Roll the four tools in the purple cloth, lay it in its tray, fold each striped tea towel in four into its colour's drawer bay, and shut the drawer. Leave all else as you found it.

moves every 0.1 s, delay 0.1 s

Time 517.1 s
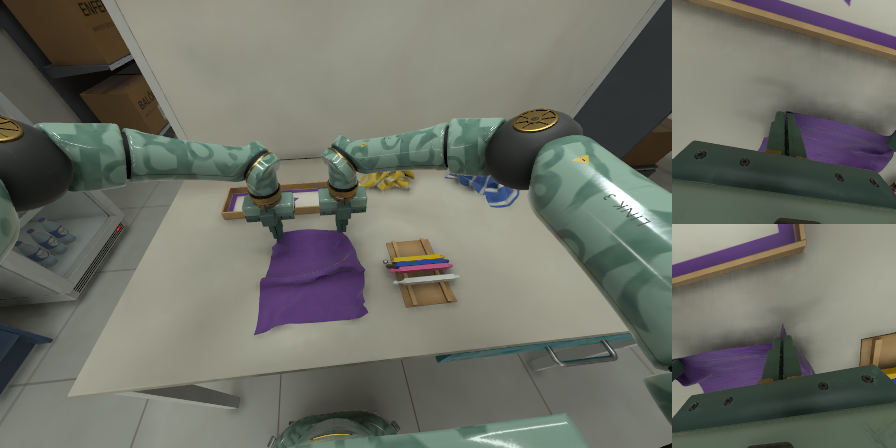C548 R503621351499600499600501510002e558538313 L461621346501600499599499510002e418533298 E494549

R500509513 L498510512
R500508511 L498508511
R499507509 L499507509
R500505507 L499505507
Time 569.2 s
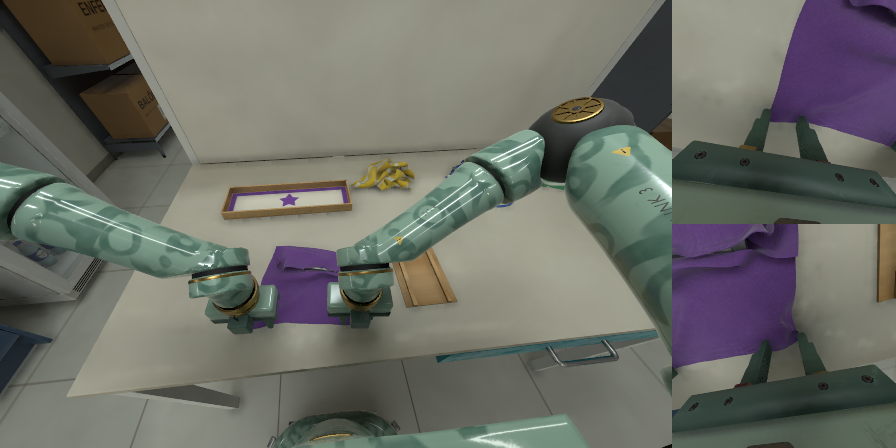C548 R510626292499600500600501500038e568534312 L459626290500600500600500507036e399530290 E494549

hold
R500500500 L500500500
R500501500 L500502500
R500502500
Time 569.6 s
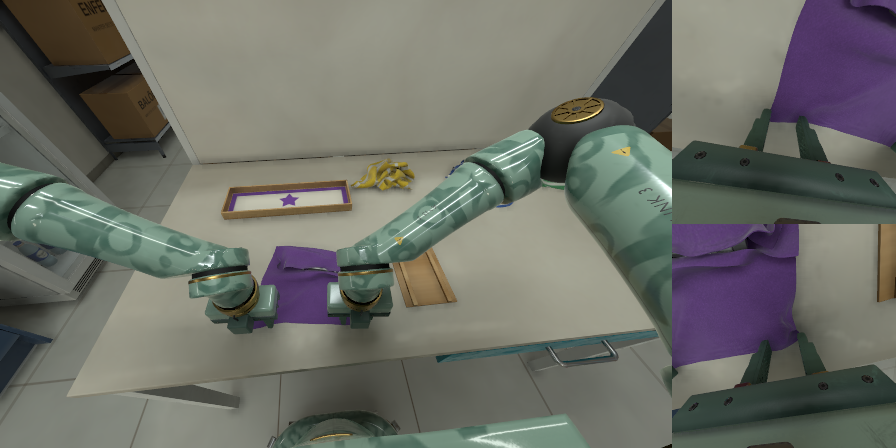C548 R510627292499600500600501500038e569534312 L459626290500600500600500507036e400530290 E494549

R500503499 L500502499
R500503499 L500503500
L500504500
R499503500499500500494 L500504500500500500493
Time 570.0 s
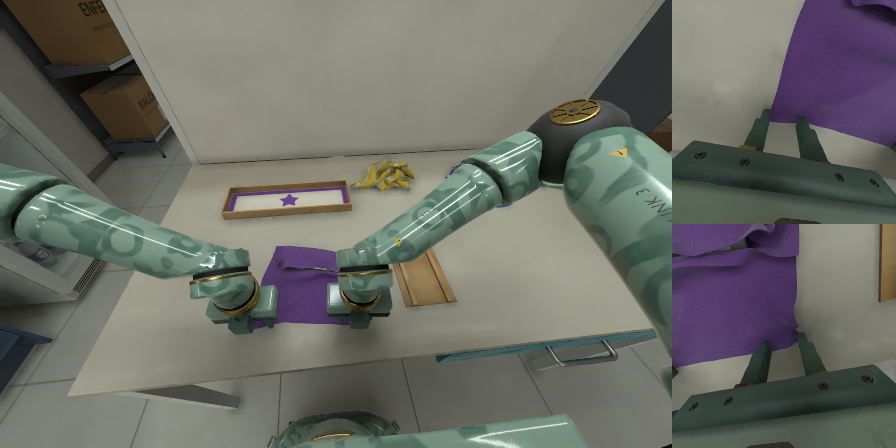C548 R510627293499600500600501500038e568535313 L459627291500600500600500507036e400530290 E494549

L501503500
R498502500500500500490 L502503499500500500496
R497502500 L502502500
R497502500500500500495 L501502500500500500494
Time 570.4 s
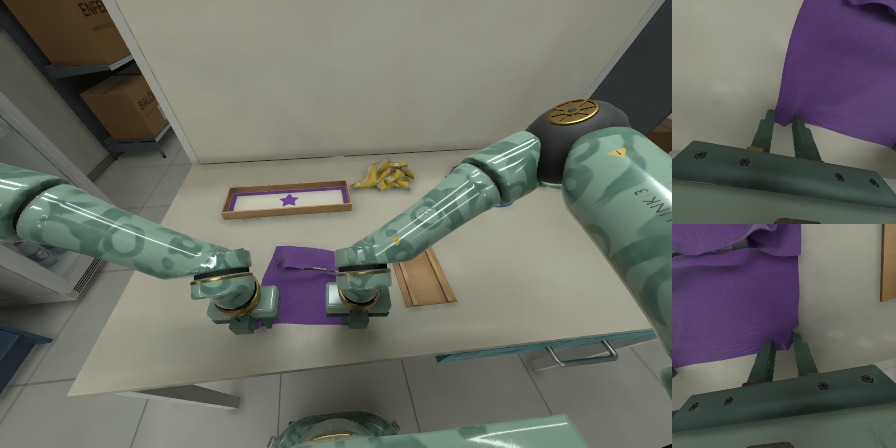C548 R509627292499600500600501500026e568535313 L459627291500600500600499507025e400530290 E494549

R497502500 L501502500
R498502500500500500494 L502502499500500500495
R497502500
R497503500500500500495 L502503500499500500495
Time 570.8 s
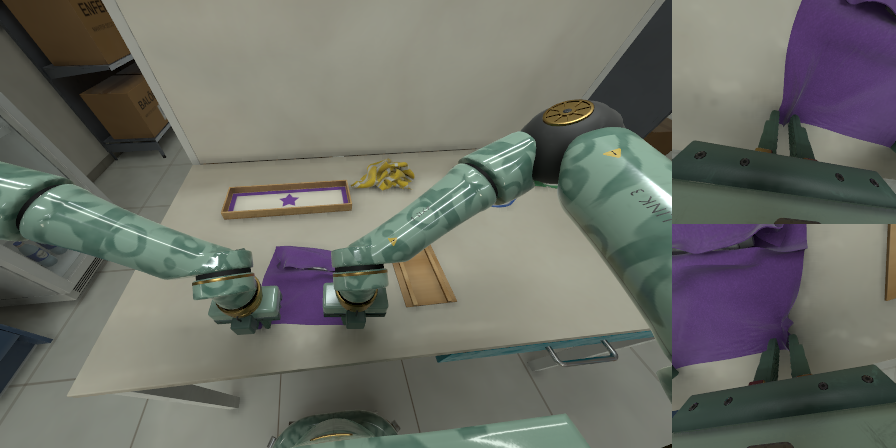C548 R508627292499600500600501500015e567535313 L460627291500600501600500507014e401530291 E494549

hold
R498502500500500500497 L501502500500500500497
R497502500 L502502500
R497502500500499500495 L502502500500500500495
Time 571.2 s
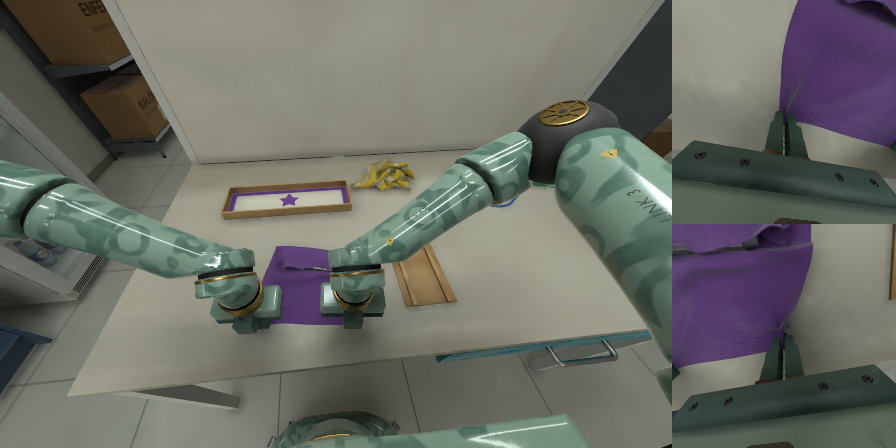C548 R507627292499600500600501500005e566535313 L461627291500600500600500507004e401530291 E494549

R498503500
R498503500 L501503500
R499502500
hold
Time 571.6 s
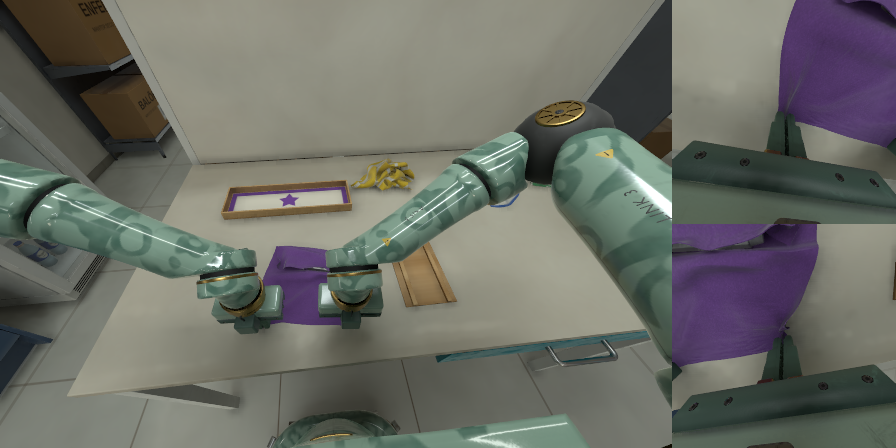C548 R506627293499600500600501501002e565535313 L461627291500600500600500507002e402531291 E494549

L501502499
hold
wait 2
R500498500 L500497501
R500492501500501499500 L499492502
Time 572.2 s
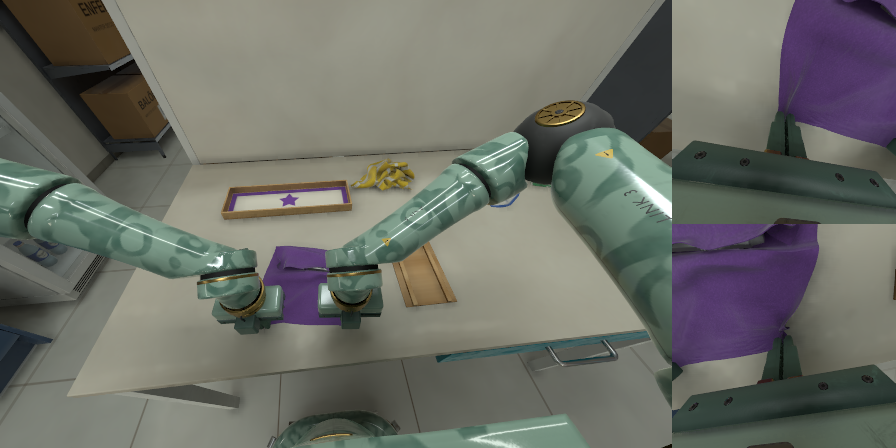C548 R506627292499600500600501501002e565535313 L461627291500600500600500507002e402531291 E494549

R499486502 L499486504
R499482503 L500481505499500500500
R500479505499500500500 L500478508
R500476508498500500500 L500476511498500500500
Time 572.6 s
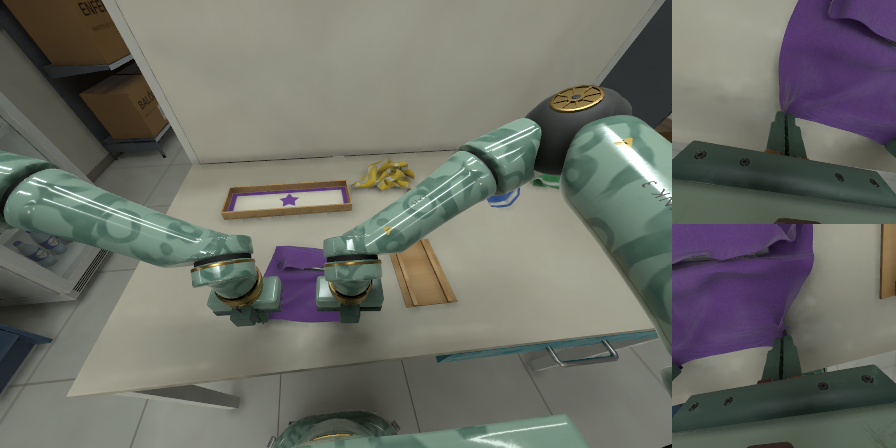C548 R505621294500600500600500500002e565532313 L461620293500600499600500507002e401527290 E494549

R500475511497500499500 L500476514
R501475513497500499500 L501475516497500499500
R500477517497500500500 L501476519497500499500
R500480520497500500500 L501478521497500500500
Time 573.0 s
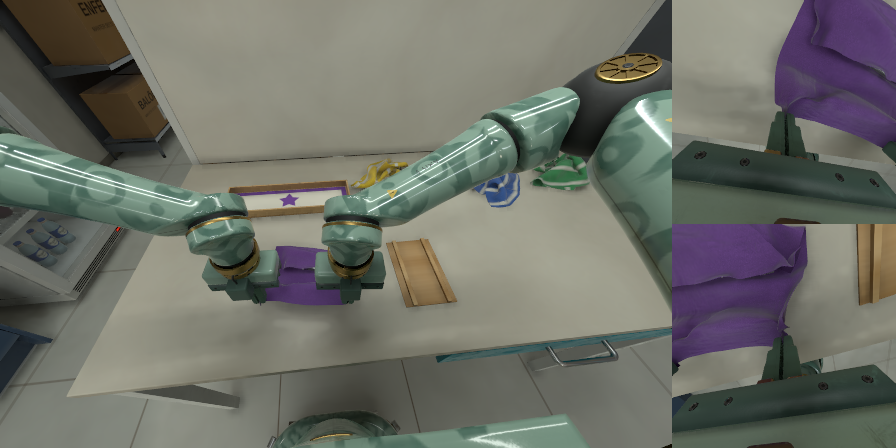C548 R506609300500600495600500500002e570523311 L461609300501600496600499507002e399519287 E494549

R501483522496500499500 L502482522496500500500
R502485524496500499500 L502485524496500500500
R501488526497500500500 L502490524496500500500
R501490526497500500500 L503493525497500499500
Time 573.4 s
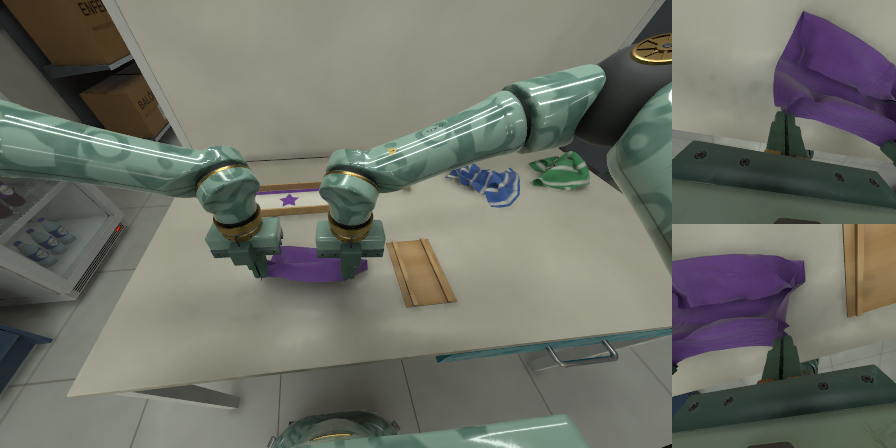C548 R506603310501599490600499501002e572521310 L462602310501599489600499507002e402516288 E494549

R502493526497500500500 L502494525497500499500
R502496526497500499500 L501495525497500500500
R502500525497500499500 L501498525498500500500
R502502525498500500500 L502502525498500500500
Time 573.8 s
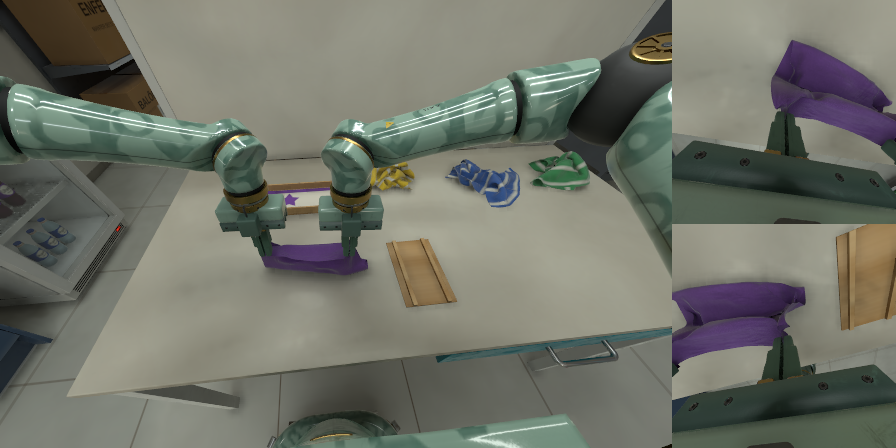C548 R507601320502599485600498501002e571521310 L463600320502599485600499507002e405517290 E494549

R502504523498500500500 L501505524498500500500
R501506521 L500507523498500500500
R501509519498500499500 L500509520498500500500
R501511518498500500500 L501511518498500500500
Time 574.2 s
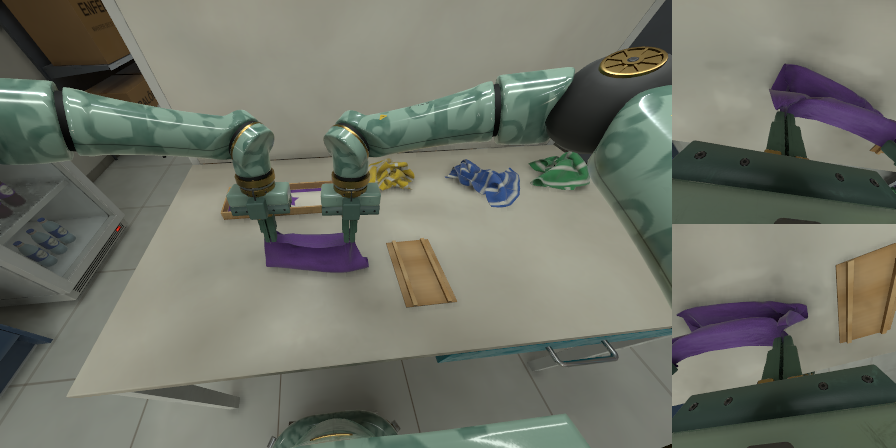C548 R507604330502598481600498501002e567525311 L463603331502598481600499507002e413522295 E494549

R500513516498500500500 L501514516
R500514515 L501515515499500499500
R500515513 L501516512
R501516511500500500500 L501516510500500500500
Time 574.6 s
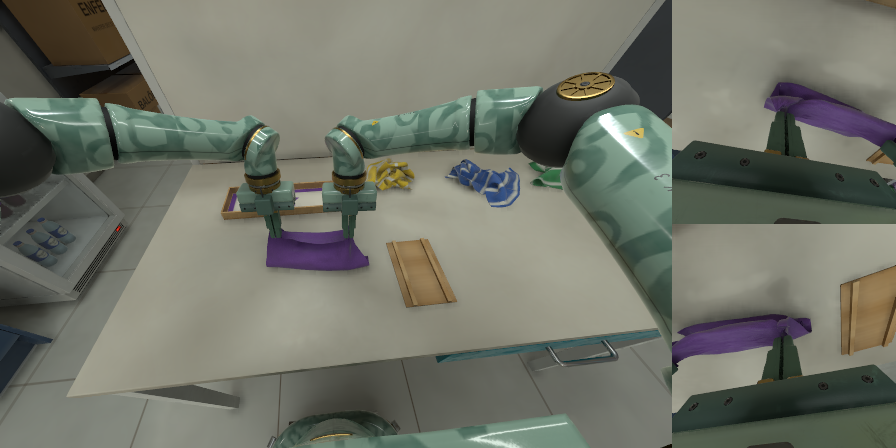C548 R507609336502598479600498501002e564529312 L463609337503598478600498507002e418527297 E494549

R501516509 L501516509
R500515507 L500515507
R500514505 L500515505
R500514502 L499514504
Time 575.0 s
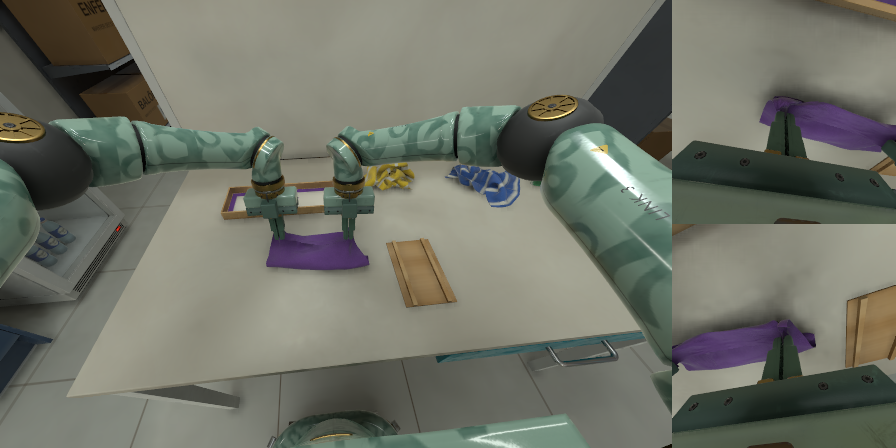C548 R508617340502598478600498501002e560535313 L464617341503598478600499506002e422534299 E494549

R500511501 L500512502
R500508501 L500508501
R500504500 L500504500
hold
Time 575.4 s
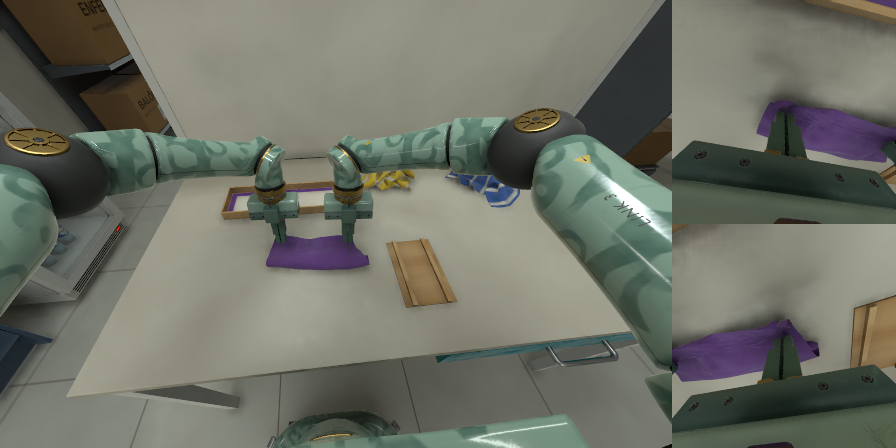C548 R507620341502598478600498501002e559537313 L463620341503598479600499507002e423537299 E494549

hold
hold
hold
R502501501500500500515 L499500500500500500514
R503502502500500500518 L497500500500499500518
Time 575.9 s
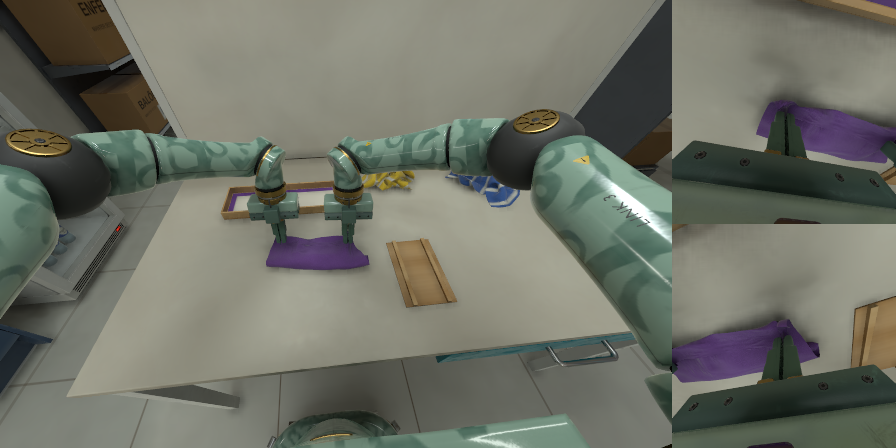C548 R508620341502598479600498501008e559538313 L463621341503598479600499506002e423537299 E494549

R504502503 L496500501
R504502504501500500509 L496500503501499500510
R503501506 L496500505
R502500508502500500507 L496500507502499501506
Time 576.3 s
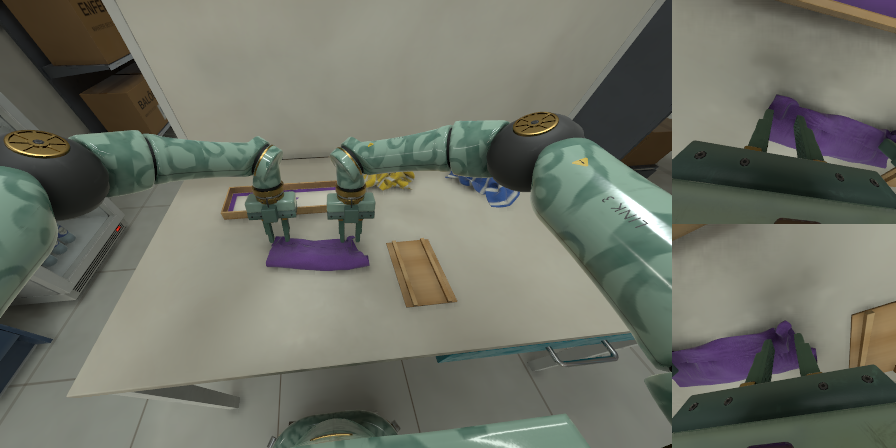C548 R509622343502598479600498501029e560539313 L461621343503598479600499508030e423537299 E494549

R503499510503500500500 L495499507503498501500
R505498510503501501506 L495498507503498501500
R506494508504502501500 L492493505504498501500
R507489505506503500506 L489488503506497501504
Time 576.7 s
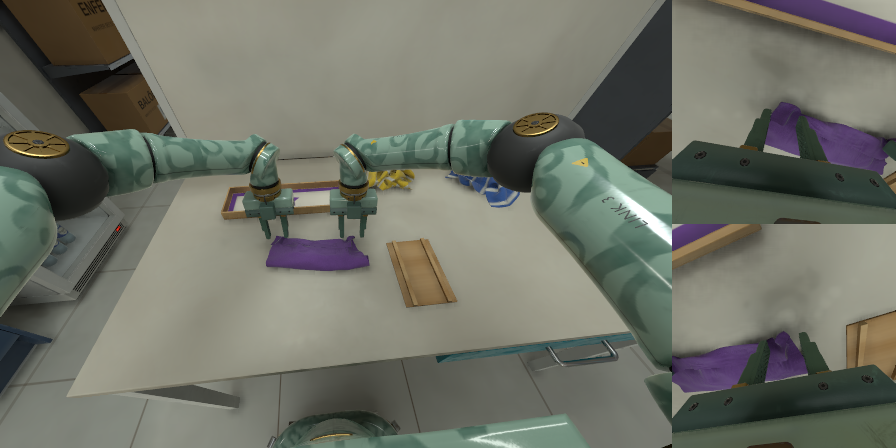C548 R511621347501598483600499500042e560539313 L460620346502598483599500510036e423537299 E494549

R509482503508505500500 L485481501507496501500
R511477503508507500500 L483478500508495501500
R510479503506507500500 L486480499507496501500
R507484502505505500500 L490486499504497500500
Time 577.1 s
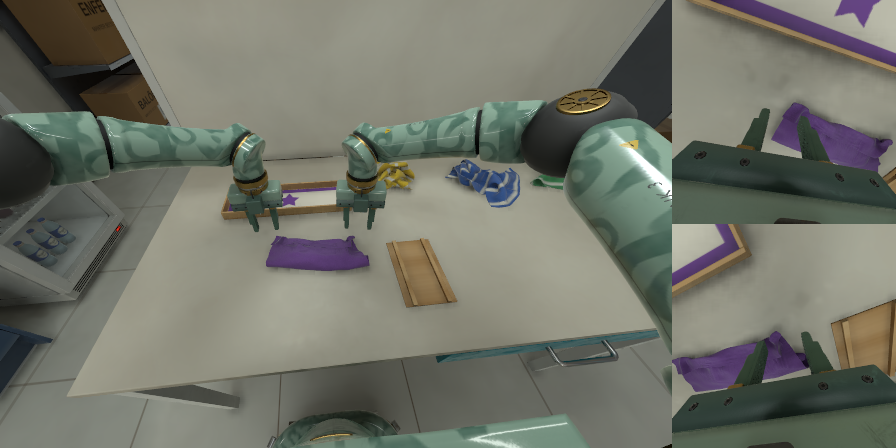C548 R515614349500600493600499492048e567532312 L453613346501600494599500516040e414530297 E494549

R503491501 L494492499502498500500
R501496500501501500505
hold
hold
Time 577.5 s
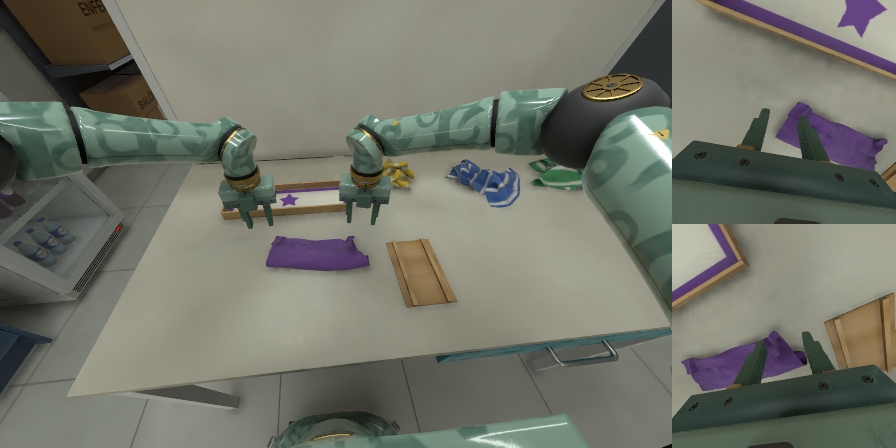C548 R516610349500600497599500488053e570529312 L451610346501600497598499519040e410527295 E494549

R500500500500500500497
hold
hold
hold
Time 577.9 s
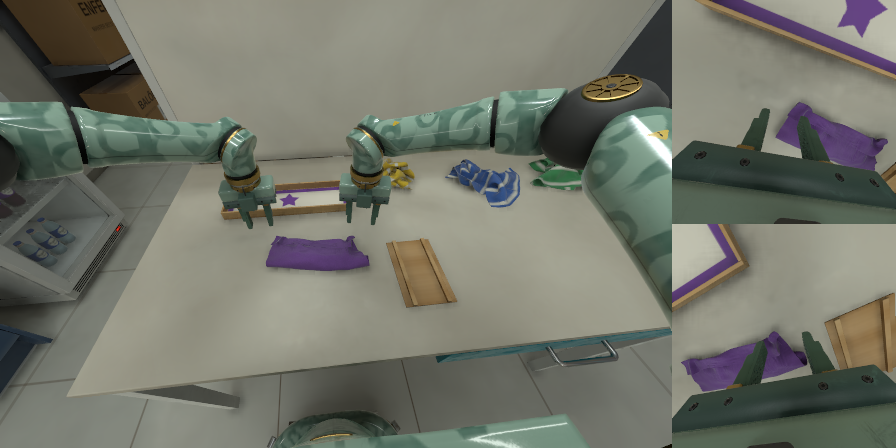C548 R516611349500600497599500488050e570529312 L451610346501600497598499519040e410527295 E494549

R496502496500498500494 L507504498501503500500
R491506492501497500486 L515508497501506500500
R487510489501496500500 L520512496502507500500
R485513488502496500496 L522514496502508500500
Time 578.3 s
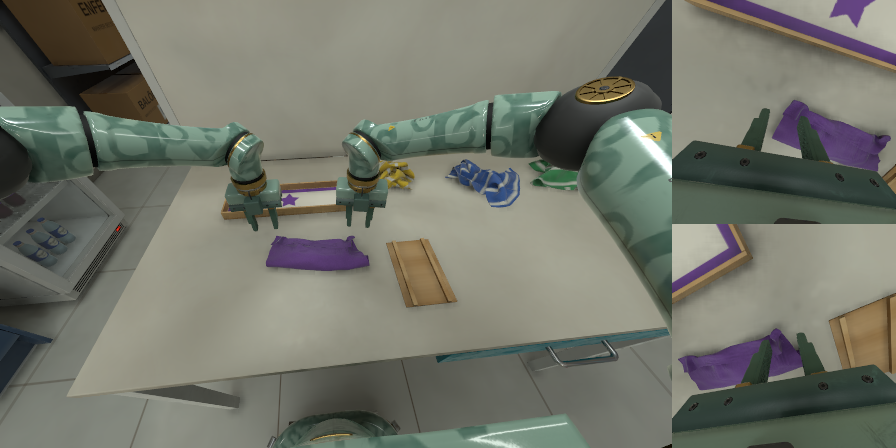C548 R513613347500600498600500492036e568530312 L456613345501600498599499512040e413529296 E494549

R486515488502497501500 L520516496502508500500
R488515490501497501500 L517516497501506501500
R491516493 L512516498501504500500
R494516495 L508516498
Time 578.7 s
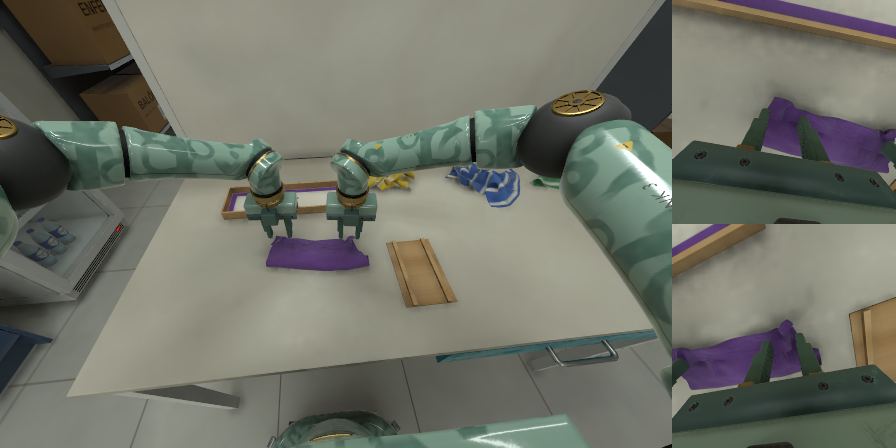C548 R508619343499600499600501496032e566533313 L463619344500600499600500503040e417532298 E494549

R496515496 L504513499500501500500
R497511498 L503510499
R499506499
L500501499
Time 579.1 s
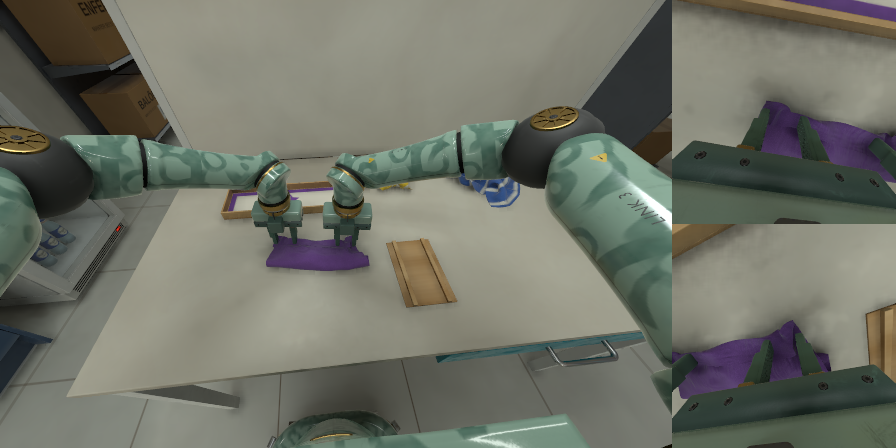C548 R506625342499600499600501496032e564537313 L465625344500600499600500502040e420536299 E494549

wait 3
R500500499
L500500499
hold
R500501500 L500501500
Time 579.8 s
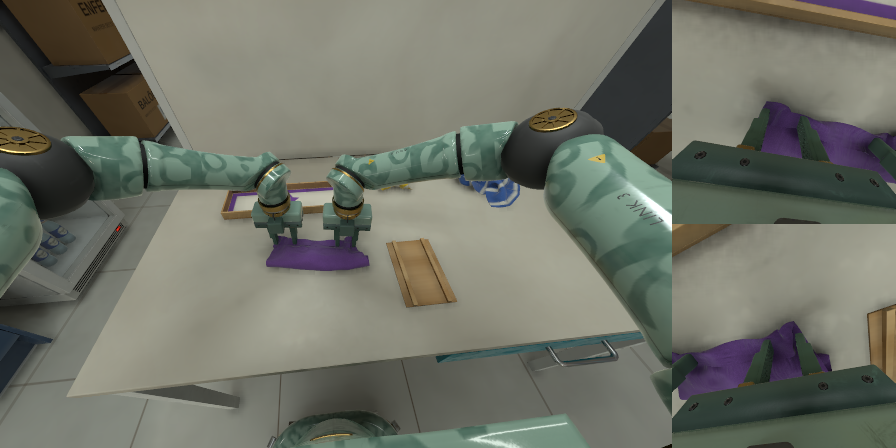C548 R506625342499600499600501496032e564537313 L465625344500600500600500502040e420536299 E494549

hold
hold
R500500502 L500500502
R500500505 L500500504
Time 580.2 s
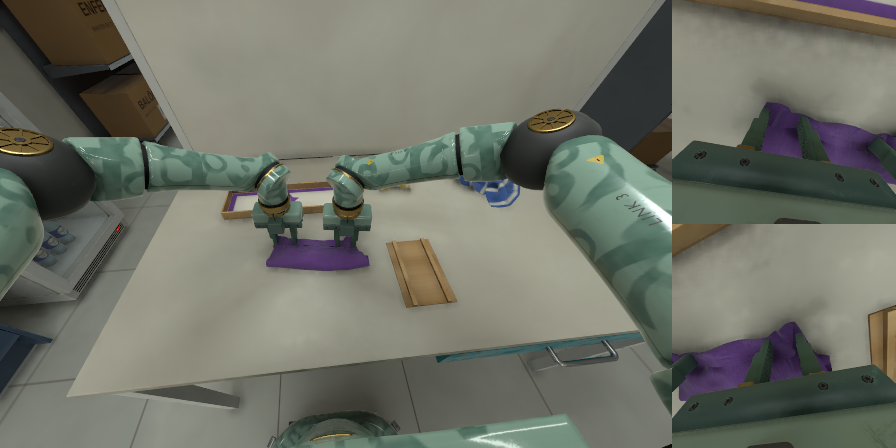C548 R506625342499600499600501496032e564538313 L465625344500600500600500502040e420536299 E494549

R500500507 L500501505
R500500507 L501500505
R500501506 L501500505
R500501506 L500500505
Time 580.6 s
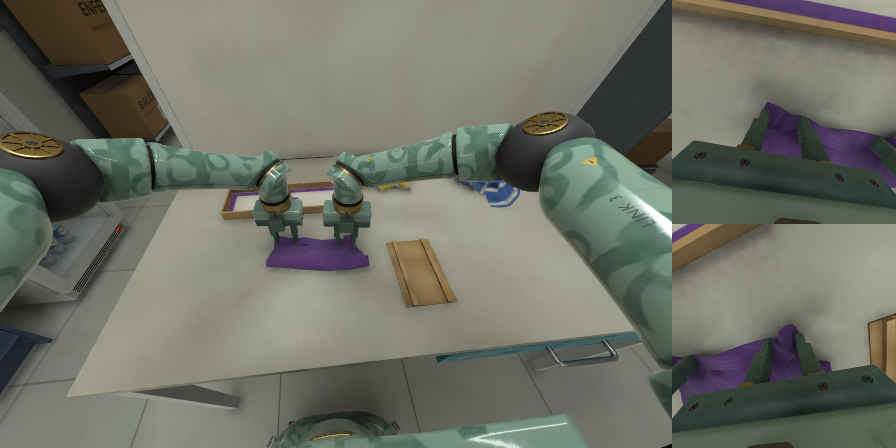C548 R506626345499600499600501496032e562539313 L465626347500600499600500502040e422538299 E494549

R501500506 L500500506
R501500507 L500500506
R500500507 L500501505
R500500507 L500501505
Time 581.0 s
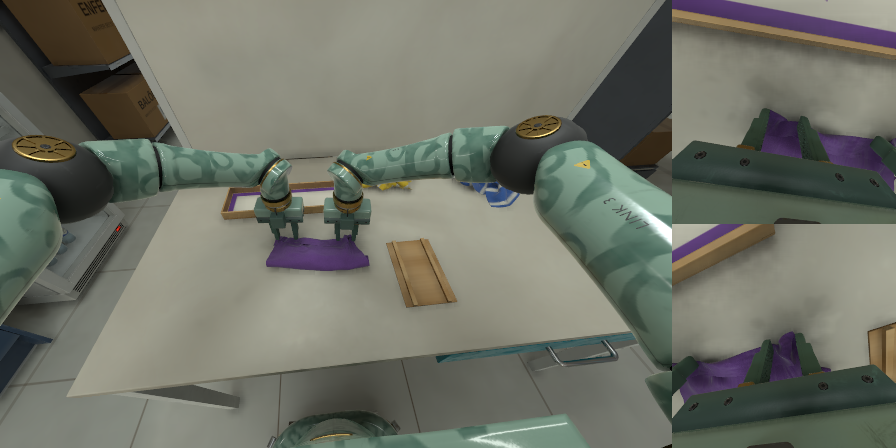C548 R506626348499600499600501496032e561540313 L465626349500600499600500502040e423539300 E494549

R500500506 L500500505
R500500506 L500500505
L500500503
R500500501
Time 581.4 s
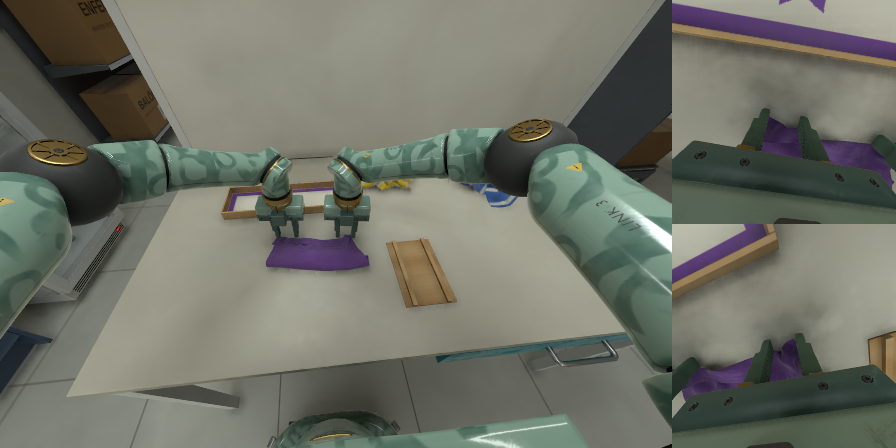C548 R506626351499600499600501496032e560540313 L465627351500600499600500502040e425540300 E494549

hold
hold
R500493498 L500493499
R500487497 L500488498501501500500
R500485496501500500500 L500486497
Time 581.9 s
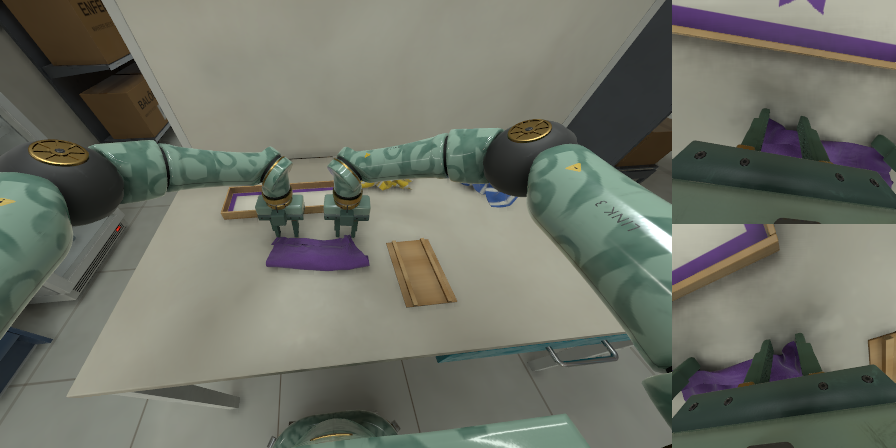C548 R506626351499600499600501496032e560540313 L465626351500600499600500502040e425539300 E494549

R500487495501501500503 L500488495
R499492491 L500492491
R498496487500500500493 L500497487500501500500
R498499485 L500499485
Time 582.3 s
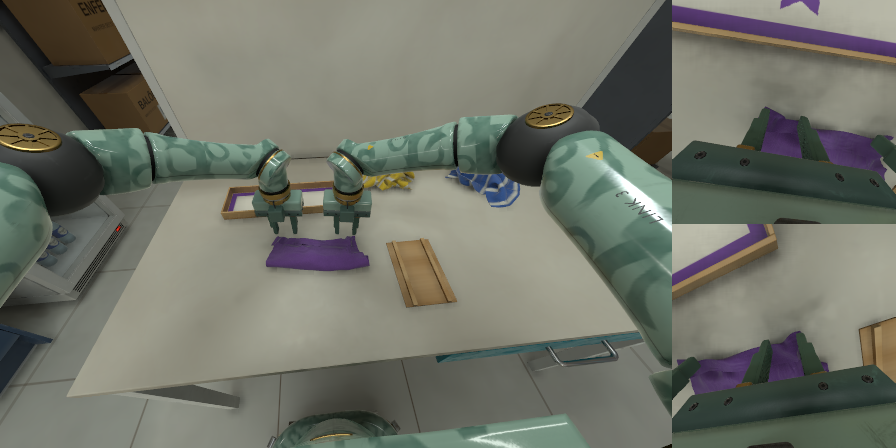C548 R506621348499600500600501495035e562536313 L465621349500600501600500501040e422535299 E494549

R498501486 L499500486500501500500
R499505491 L499505490
R500510496 L500510495
R501513498 L501513497499500500500
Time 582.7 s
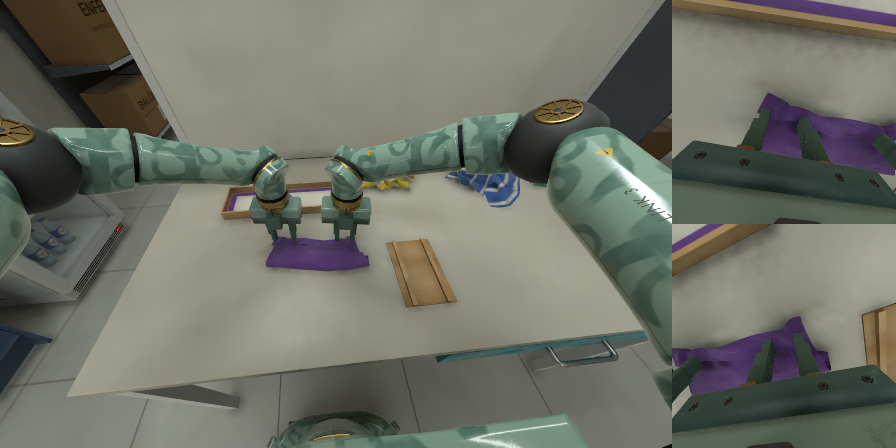C548 R505622343499600500600501496028e563536313 L465622344500600501600500499040e419535298 E494549

R501512498 L501512498
R500506499 L500507499
R500502499 L500502499
hold
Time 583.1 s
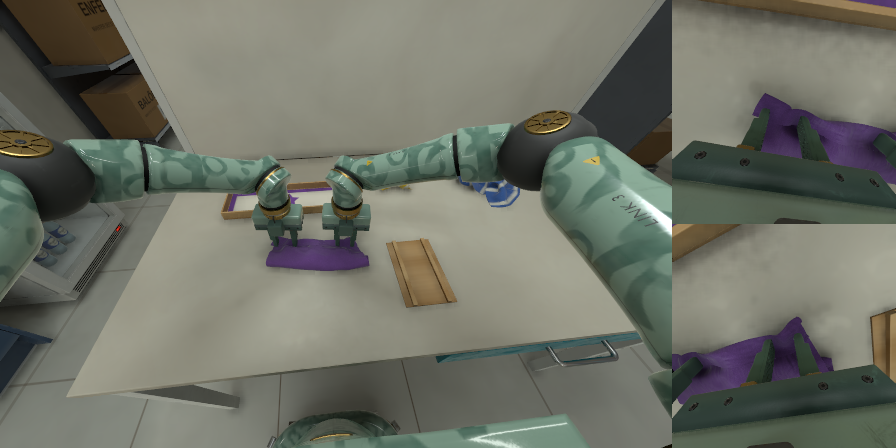C548 R506626343499600500600501496028e563538313 L465626343500600500600500499040e419537299 E494549

hold
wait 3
R500500500
R500501500
L500501500
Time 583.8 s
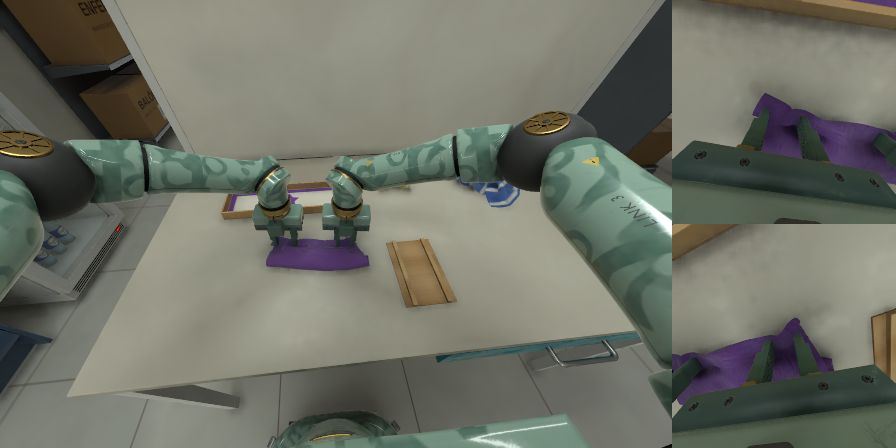C548 R506626343499600500600501496028e563538313 L465626343500600500600500499040e419537299 E494549

R500501499
R500501500
R500501503 L500501502
R500501505 L500501504
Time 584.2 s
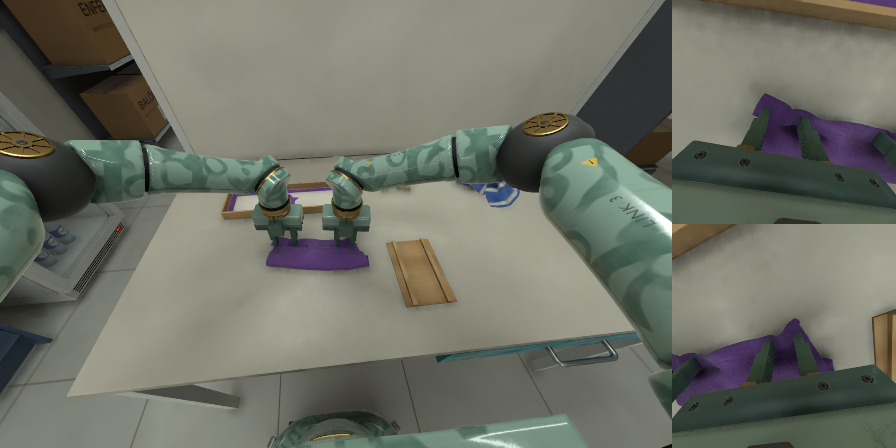C548 R506627343499600500600501496028e562539313 L465627344500600500600500499040e420537299 E494549

R500501507 L500501506
R500501507 L500501507
R500501507 L500501507
R500501507 L500501506
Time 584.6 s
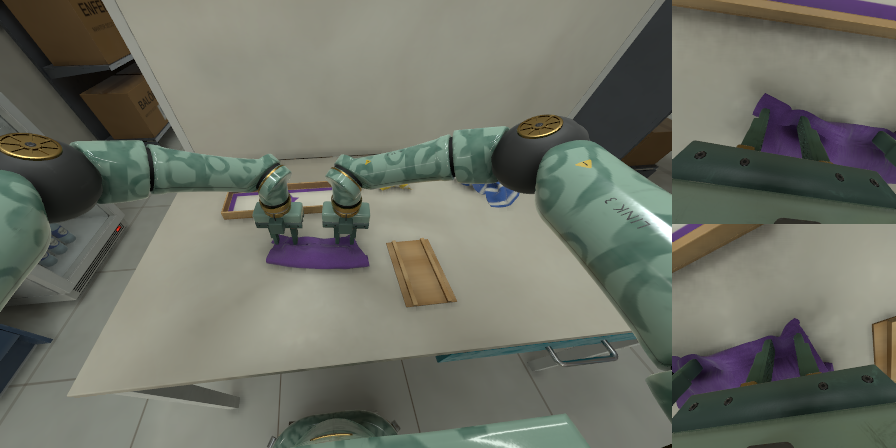C548 R506627346500600500600500496028e561539313 L465627346500600500600500499040e421538299 E494549

R500500508 L500501506
R500501508 L500501506
R500501507 L500501506
R500501507 L500501506
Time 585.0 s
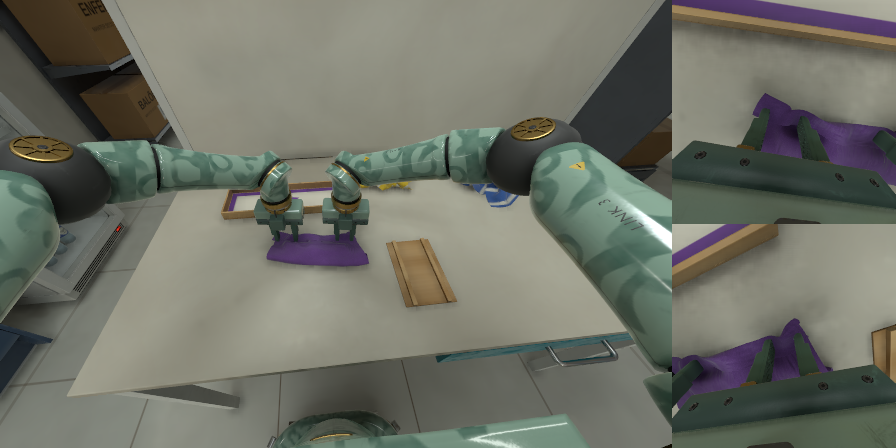C548 R505627349500600500600500495028e560540313 L465627348500600500600500499040e423539299 E494549

R500501507 L500501507
R500501507 L500501507
R500501507 L500501506
R500501507 L500501506
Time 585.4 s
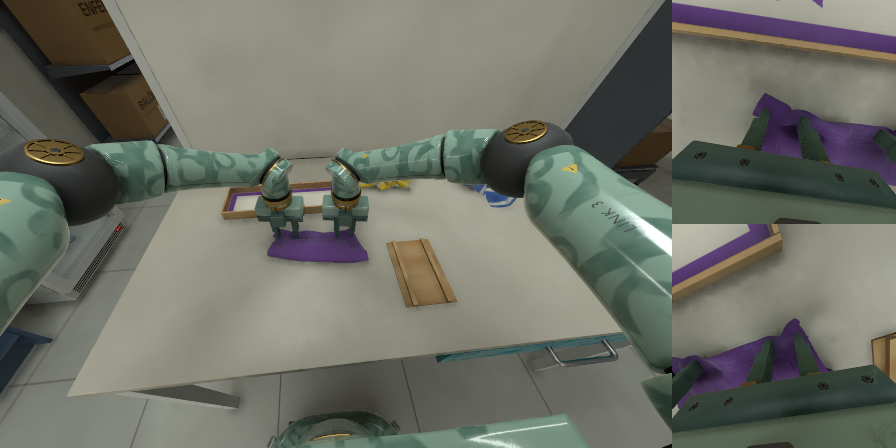C548 R505627351500600500600500496028e558541313 L465627351500600500600500499040e424540300 E494549

R500501504
hold
hold
R501496500501500500500 L500498500502499500500
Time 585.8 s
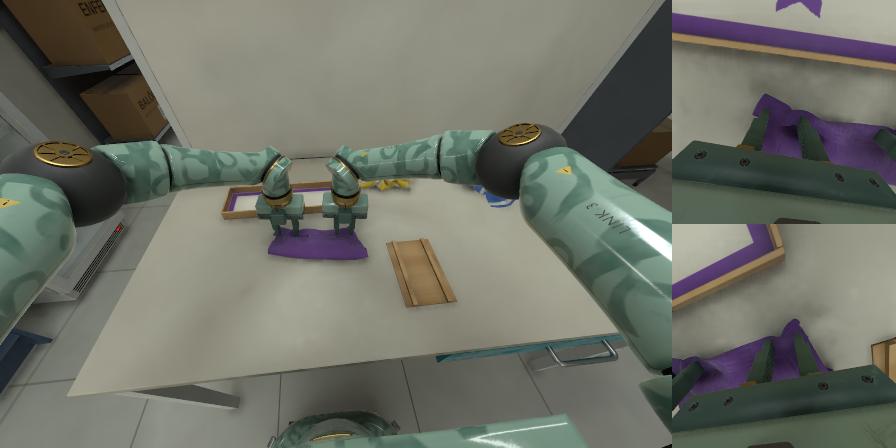C548 R505627353500600500600500495028e557542313 L465627352500600500600500499040e425540300 E494549

R501492500502500500500 L500494500503499499500
R501488500504500501500 L499491500504498500500
R502487499506500501505 L498489499506497500497
R504487498510499501500 L496490497510496501503
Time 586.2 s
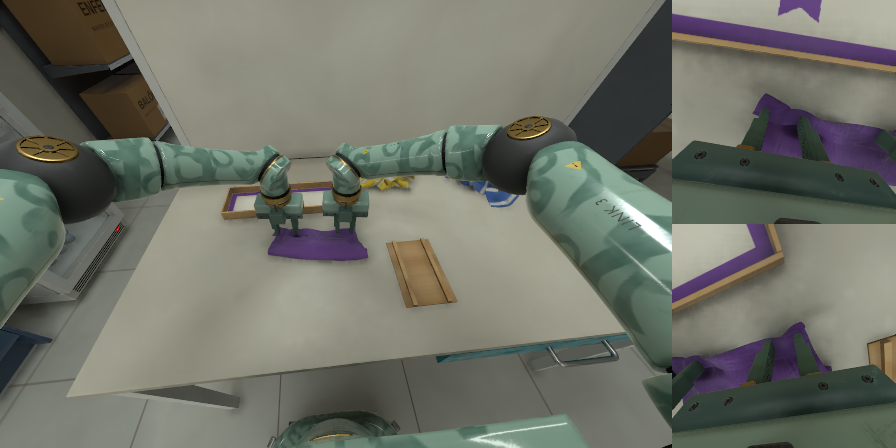C548 R506624353499600503600501496028e559539313 L465625352500600504600500501040e423538299 E494549

R505489494513499501500 L492490497513496501500
R506490491516498501500 L487490495516497501500
R507490489517498501500 L485490495517497500491
R506492490514498501500 L487492495515497500500
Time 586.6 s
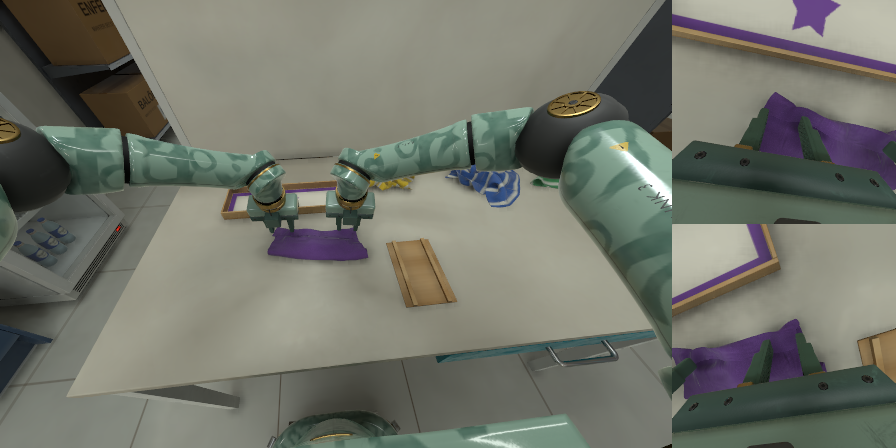C548 R508619351498598521600503498033e567532312 L461620351498598522600500506043e415531297 E494549

R504494492510499501504 L491494496511498500500
R502497496506500501500 L496497498
R501499498502500500497 L498499500502499500500
L500500500
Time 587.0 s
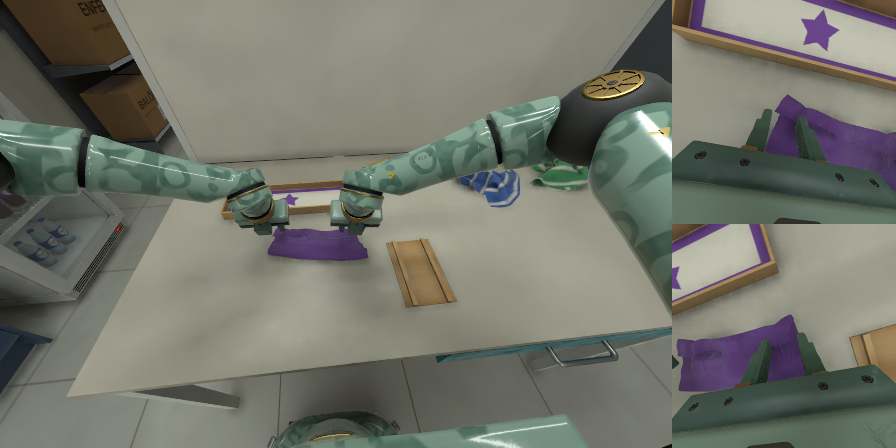C548 R509617348496593537600505500037e571528311 L457618350498593537600499509034e409527294 E494549

hold
hold
hold
R500498499499500500500 L500497498498499500505
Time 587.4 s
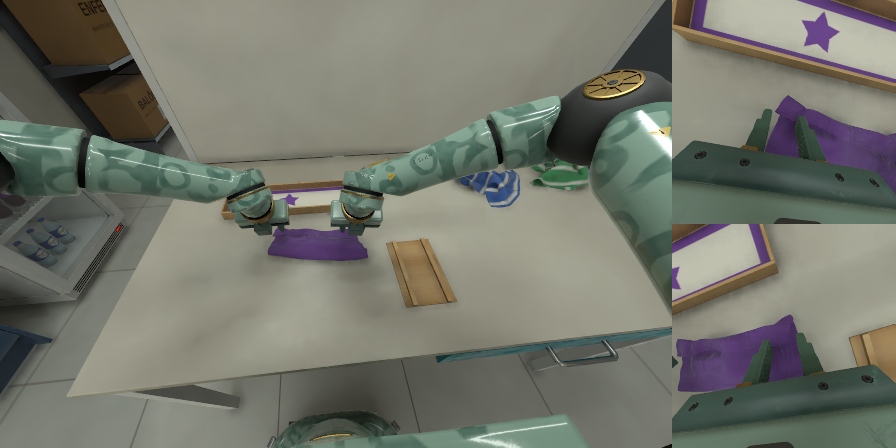C548 R510617348496593537600504500034e571528311 L457618350497593538600499510034e409528294 E494549

R501495499498500500503 L500494497497498499500
R502492498497500500500 L500490497497497499500
R504490497496500500504 L499488496497496499503
R505489497496500499500 L500487495496495498500
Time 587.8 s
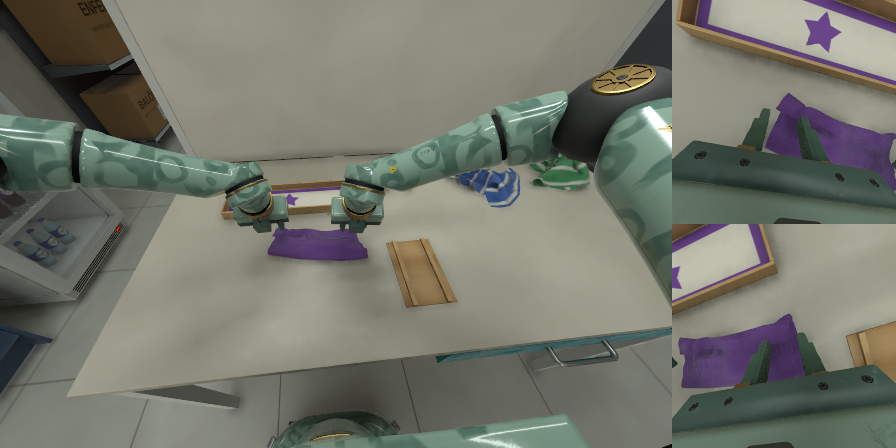C548 R510614348496594533600504500040e572526311 L457615349497594534599498514042e409525294 E494549

R505487497496500499500 L501487495495495498503
R505487496496500500500 L501487495496494498500
R506487495496500500500 L501487494496494498503
R508485495 L501488494496493498500
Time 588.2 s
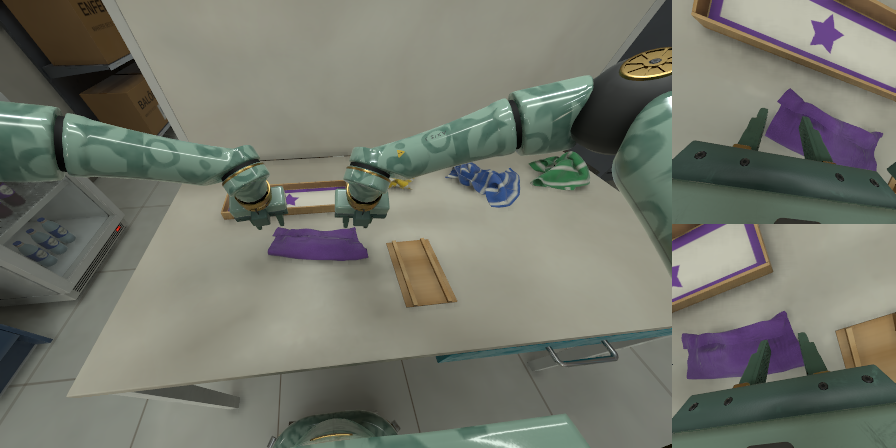C548 R512610346496596528600504500040e574523310 L457610347497596528598496521048e408523293 E494549

R509484495498500499500 L501489494496492498503
R511484494498500500500 L501488493497490497500
R514484492498500500500 L501487493497488497503
R515482491498500500500 L501487493497487497500
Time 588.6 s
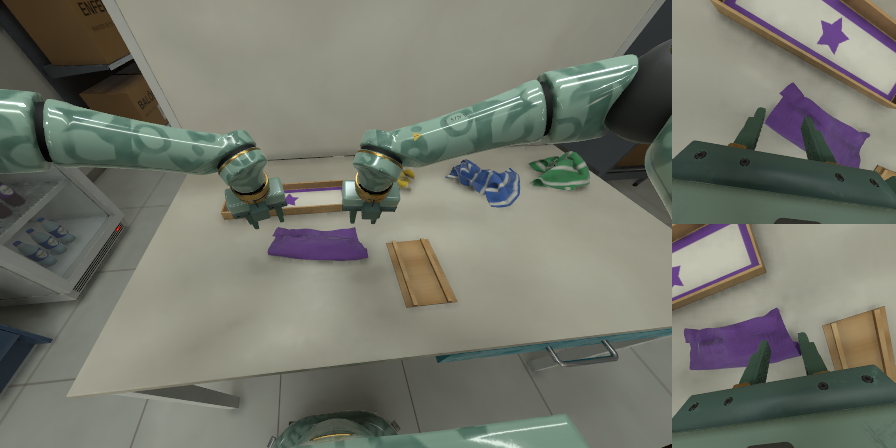C548 R517602344497597525600504500040e581518307 L458604344498597522593494537054e407520292 E494549

R517481491498500499500 L501487494496486497503
R518480491 L501486493496485497500
R519480490498500500500 L502485492497484496503
R521479488 L502486492497483496500
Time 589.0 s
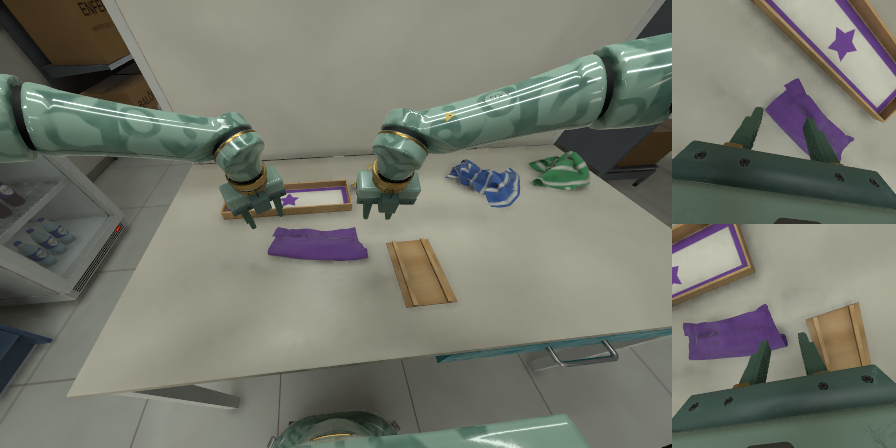C548 R524595340497597523600503500040e586514304 L458599342498598517584492554060e407518291 E494549

R521479488498500500500 L501487492496482497500
R522478488498500499500 L501487493496482498500
R523478487 L501487493497482498505
R523478487 L501487492497482498500
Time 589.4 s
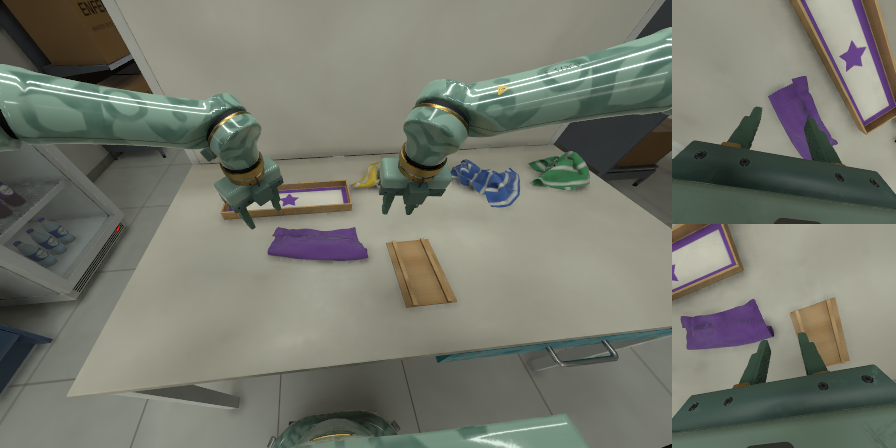C548 R534585335497598521600503500040e598508295 L459593338499599512564492576065e406515290 E494549

R523478488498500499500 L501487491497481498503
R522479489 L501488491497482498500
R522480489 L501489492497483498500
R521482489499501500500 L501489493497483498500
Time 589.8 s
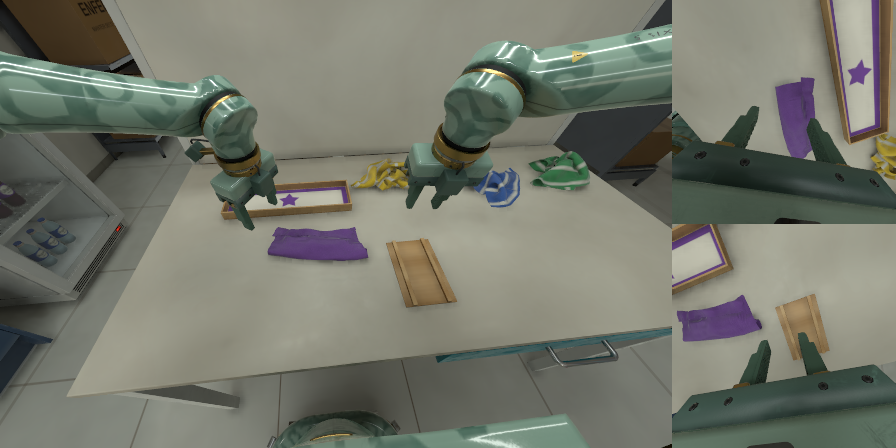C548 R544576330497598520600503500040e608505287 L459588335499600507541494591068e405513288 E494549

R519483489 L502489494497484499504
R518484489498500499500 L501490494497485499500
R517484490 L501491494497486499500
R515486492 L501492495498488500500
